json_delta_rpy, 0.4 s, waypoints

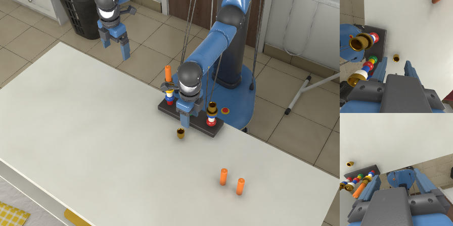R 638 2 261, 0 0 -100, 0 -100 0, 94. L 634 347 135, 0 0 -100, 99 15 0, 50. Camera 1276 889 1217, -44 -44 -78, -67 74 -4

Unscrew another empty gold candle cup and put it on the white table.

{"right": {"position": {"x": -0.1, "y": 0.0, "z": 0.1}}, "left": {"position": {"x": -14.0, "y": 14.3, "z": 9.8}, "rotation": {"roll": 0.0, "pitch": -0.1, "yaw": -26.4}}}
